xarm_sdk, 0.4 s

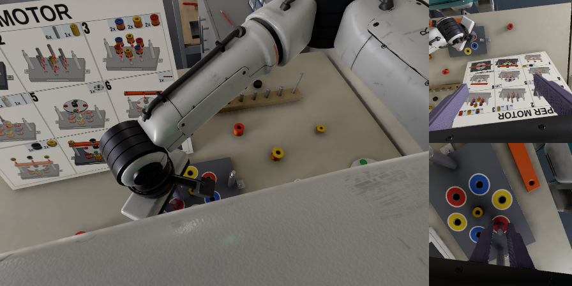R 259 50 44, 0 0 -100, -79 61 0, 25. L 397 190 475, 0 0 -100, 0 100 0, 128. Base. Head -14 60. Camera 135 -16 508, 49 -12 -87, -24 -97 0
right.set_servo_cartesian([259.2, 50.5, 44.4, -179.9, -0.1, -127.4])
right.set_gripper_position(163)
left.set_servo_cartesian([397.3, 190.2, 475.4, -179.9, 0.0, -179.9])
left.set_gripper_position(850)
base.move(0.0, 0.0, 0.0)
head.move(-13.6, 60.0)

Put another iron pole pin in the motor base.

right.set_servo_cartesian([262.5, 47.7, 69.3, -179.9, -0.1, -127.5])
